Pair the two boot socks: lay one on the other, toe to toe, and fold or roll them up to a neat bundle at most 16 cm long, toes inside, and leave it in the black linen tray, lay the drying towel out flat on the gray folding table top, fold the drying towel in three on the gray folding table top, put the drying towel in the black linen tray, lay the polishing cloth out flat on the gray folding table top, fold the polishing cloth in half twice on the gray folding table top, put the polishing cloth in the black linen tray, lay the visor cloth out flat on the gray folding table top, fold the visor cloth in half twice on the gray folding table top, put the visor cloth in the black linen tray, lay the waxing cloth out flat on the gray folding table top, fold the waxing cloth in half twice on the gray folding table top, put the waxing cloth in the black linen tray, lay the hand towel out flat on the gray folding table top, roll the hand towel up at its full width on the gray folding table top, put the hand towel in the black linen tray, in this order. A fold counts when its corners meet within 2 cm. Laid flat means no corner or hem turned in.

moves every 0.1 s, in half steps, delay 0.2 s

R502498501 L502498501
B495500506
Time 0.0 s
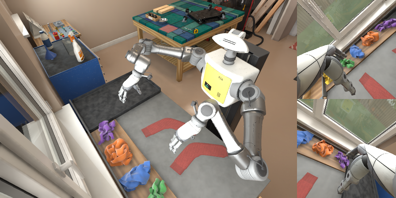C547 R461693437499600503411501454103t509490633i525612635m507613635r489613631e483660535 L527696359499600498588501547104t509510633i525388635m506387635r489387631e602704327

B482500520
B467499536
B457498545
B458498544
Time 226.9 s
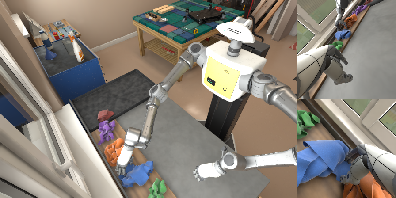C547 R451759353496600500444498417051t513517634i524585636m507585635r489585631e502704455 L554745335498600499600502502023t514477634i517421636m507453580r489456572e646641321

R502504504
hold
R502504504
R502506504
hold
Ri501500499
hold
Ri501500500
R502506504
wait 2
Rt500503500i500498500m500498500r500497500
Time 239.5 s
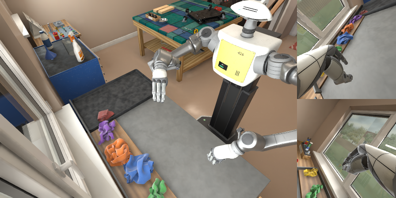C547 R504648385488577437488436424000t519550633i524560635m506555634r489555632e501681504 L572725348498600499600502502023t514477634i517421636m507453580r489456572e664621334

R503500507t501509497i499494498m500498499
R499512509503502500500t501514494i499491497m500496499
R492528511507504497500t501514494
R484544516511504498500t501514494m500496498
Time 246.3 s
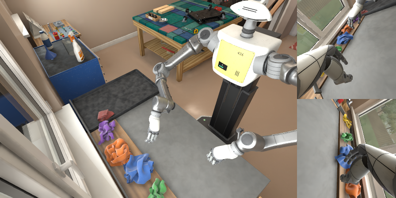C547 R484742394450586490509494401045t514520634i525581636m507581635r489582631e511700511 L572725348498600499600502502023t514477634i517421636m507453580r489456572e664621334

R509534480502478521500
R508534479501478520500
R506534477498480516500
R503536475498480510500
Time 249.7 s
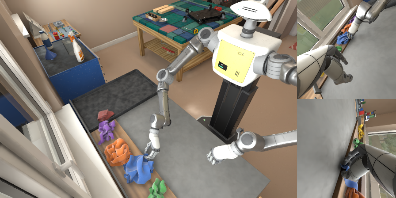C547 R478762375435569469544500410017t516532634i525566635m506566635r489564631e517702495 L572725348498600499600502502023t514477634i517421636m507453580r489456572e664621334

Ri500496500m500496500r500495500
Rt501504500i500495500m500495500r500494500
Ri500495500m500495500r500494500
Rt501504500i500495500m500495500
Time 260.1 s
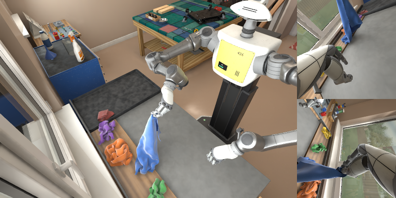C547 R497675387431568474519482403000t517540635i525552635m508554637r489552632e498670502 L572725348498600499600502502023t514477634i517421636m507453580r489456572e664621334

R514446515490502498500t503526490
R513444516490502500500t503526490
R513444519490502500500t503526490
R515446520490504498500t503526490
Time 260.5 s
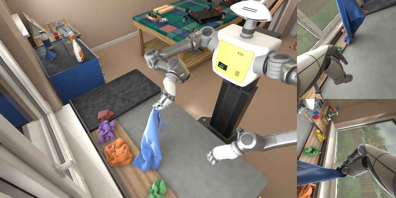C547 R500664389432567469518475405000t517540635i525552635m508554637r489552632e497666503 L572725348498600499600502502023t514477634i517421636m507453580r489456572e664621334

R514448522490504498500t503526490
R513448524490504498500t503526490
R512446525490504500500t503526490
R510448527490504500500t503526490
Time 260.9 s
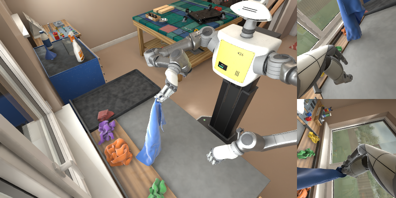C547 R503653393433565466516467407000t517540635i525552635m508554637r489552632e496663504 L572725348498600499600502502023t514477634i517421636m507453580r489456572e664621334

R508450527491502499500t503526490
R507460525491502499500t503526490
R506472519t503526490
R504484512497502500500t503526490
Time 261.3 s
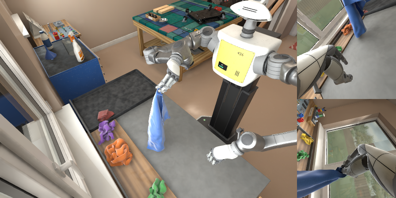C547 R505642397432563463513461409000t517540635i525552635m508554637r489552632e495660505 L572725348498600499600502502023t514477634i517421636m507453580r489456572e664621334

Rt503526490
Rt503526490
Rt503526490
Rt503526490
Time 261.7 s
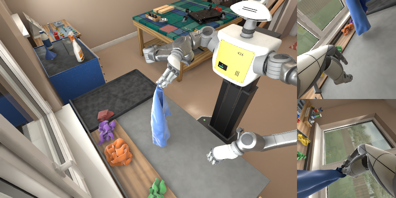C547 R505638399432562462512458410000t517541635i525552635m508554637r489552632e494658505 L572725348498600499600502502023t514477634i517421636m507453580r489456572e664621334

Rt503526490
Rt503526490
Rt503526490
Rt503526490
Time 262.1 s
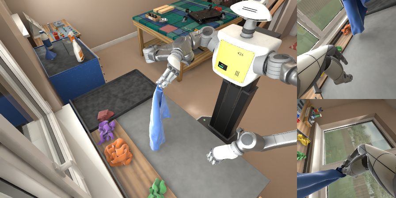C547 R505638399432562462512458410000t517541635i525552635m508554637r489552632e494658505 L572725348498600499600502502023t514477634i517421636m507453580r489456572e664621334

R500498503t503526490
Rt503526490
Rt503526490
Rt503526490
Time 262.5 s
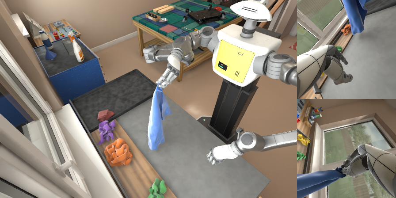C547 R505638399432562462512458410000t517541635i525552635m508554637r489552632e494658505 L572725348498600499600502502023t514477634i517421636m507453580r489456572e664621334

Rt503526490
Rt503526490
Rt503526490
Rt503526490
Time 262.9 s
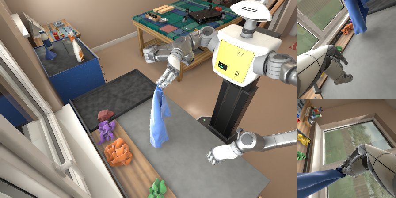C547 R505638399432562462512458410000t517541635i525552635m508554637r489552632e494658505 L572725348498600499600502502023t514477634i517421636m507453580r489456572e664621334

Rt503526490
Rt503526490
Rt503526490
Rt503526490
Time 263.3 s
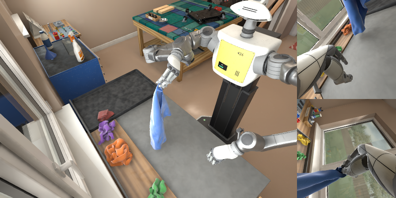C547 R505638399432562462512458410000t517541635i525552635m508554637r489552632e494658505 L572725348498600499600502502023t514477634i517421636m507453580r489456572e664621334

Rt503526490
Rt503526490
Rt503526490
Rt503526490
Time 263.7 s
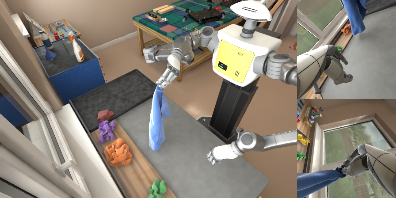C547 R505638399432562462512458410000t517541635i525552635m508554637r489552632e494658505 L572725348498600499600502502023t514477634i517421636m507453580r489456572e664621334

Rt503526490
Rt503526490
Rt503526490
Rt503526490
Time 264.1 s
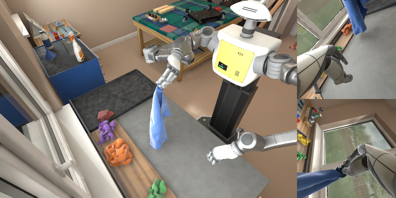C547 R505638399432562462512458410000t517541635i525552635m508554637r489552632e494658505 L572725348498600499600502502023t514477634i517421636m507453580r489456572e664621334

Rt503526490
Rt503526490
Rt503526490
Rt503526490
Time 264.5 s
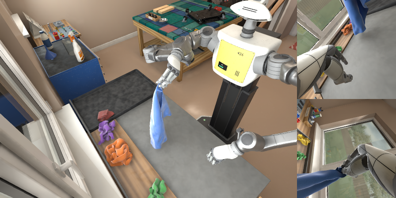C547 R505638399432562462512458410000t517541635i525552635m508554637r489552632e494658505 L572725348498600499600502502023t514477634i517421636m507453580r489456572e664621334

Rt503526490
Rt503526490
Rt503526490
Rt503526490
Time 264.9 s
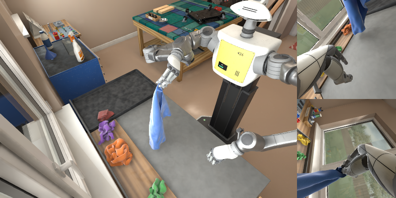C547 R505638399432562462512458410000t517541635i525552635m508554637r489552632e494658505 L572725348498600499600502502023t514477634i517421636m507453580r489456572e664621334

Rt503526490
Rt503526490
Rt503526490
Rt503526490
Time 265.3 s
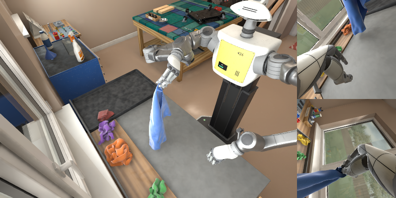C547 R505638399432562462512458410000t517541635i525552635m508554637r489552632e494658505 L572725348498600499600502502023t514477634i517421636m507453580r489456572e664621334

Rt503526490
Rt503526490
Rt503526490
Rt503526490
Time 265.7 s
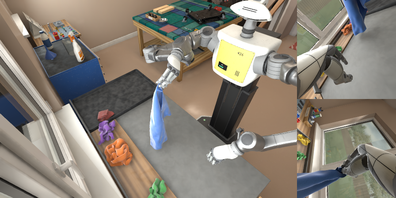C547 R505638399432562462512458410000t517541635i525552635m508554637r489552632e494658505 L572725348498600499600502502023t514477634i517421636m507453580r489456572e664621334

Rt503526490
Rt503526490
Rt503526490
Rt503526490
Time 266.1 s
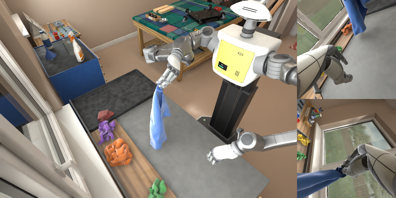C547 R505638399432562462512458410000t517541635i525552635m508554637r489552632e494658505 L572725348498600499600502502023t514477634i517421636m507453580r489456572e664621334

Rt503526490
Rt503526490
Rt503526490
Rt503526490
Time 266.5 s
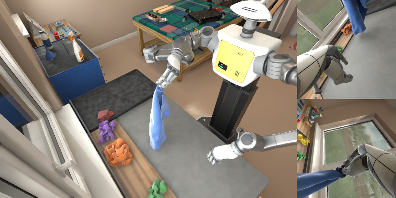C547 R505638399432562462512458410000t517541635i525552635m508554637r489552632e494658505 L572725348498600499600502502023t514477634i517421636m507453580r489456572e664621334

Rt503526490
Rt503526490
Rt503526490
Rt503526490
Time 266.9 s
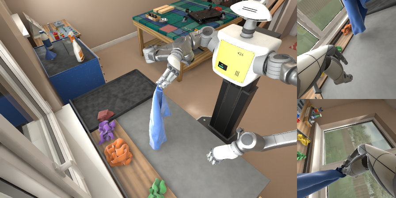C547 R505638399432562462512458410000t517541635i525552635m508554637r489552632e494658505 L572725348498600499600502502023t514477634i517421636m507453580r489456572e664621334

Rt503526490
Rt503526490 Lt500503500i500497500m500500502
Rt503526490 Lt498511502i501487502m499498518r500502510
Rt503526490 Lt496523501i504476501m498478542r499493537
Rt503526490 Lt496525500i504473499m498454550r498464556
Rt503526490 Lt497522497i507480497m499445535r499435547
Rt503526490 Lm502457514r501439522
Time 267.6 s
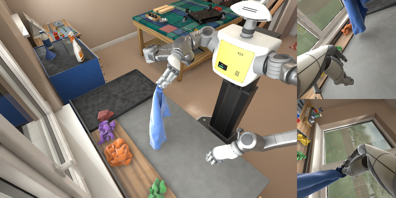C547 R505638399432562462512458410000t517541635i525552635m508554637r489552632e494658505 L572725348498600499600502502053t511493636i519403638m505444612r488457597e664621334

Rt503526490 Lm502475501
Rt503526490 Lr501486498
Rt503526490 Lt500497500i500498499m500500499r500499499
R501498506498496499500t503526490 L497492505503498502500t501493501i500501500m500507500r500505500
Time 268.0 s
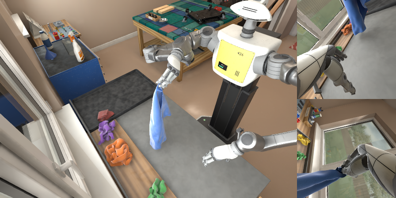C547 R505638399432562462512458410000t517541635i525552635m508554637r489552632e494658505 L572725348498600499600502502103t509510633i525391636m506390636r489390632e664621334

R503498507498490499500t503526490 L491486509508494503500t502490500i500504499m500510500r500509500
R502498511500484500500t503526490 L484480513514488505500t502490500i501506499m500511500r500511500
R501498513500478500500t503526490 L476474517517486507500t502490500m500511500r500511500
R501498513500474500500t503526490e495498548 L475472519519484508500t502490500i500506499m500511500r500511500
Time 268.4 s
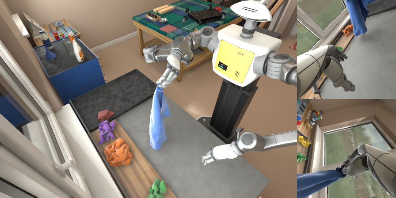C547 R506638399434563458517458411000t517541635i525552635m508554637r489552632e494659507 L571724349497600503600503506088t510501634i524396637m506397635r489395631e665622334

R499498512500474500500t503526490 L476472520520484509500t502489500i500508499m500511500r500511500
R501496513498474499500t503526490 L476472520520484509500t502489500i500510500m500511500r500511500
R502498511498474499500t503526490 L477472518520484509500t502489500i500510500m500511500r500511500
R499500512500474500500t503526490 L477470518520484509500t502490500i500510500m500511500r500511500
